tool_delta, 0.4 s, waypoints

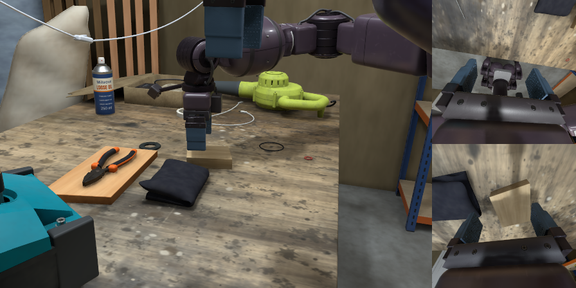R -29 276 791, 3 100 1, 9 -1 100, 94. L 25 44 461, 0 100 0, 29 0 96, 94. Camera 344, 1 35 94, 100 -2 0

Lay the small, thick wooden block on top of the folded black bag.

R484520526502502491500 L500500500
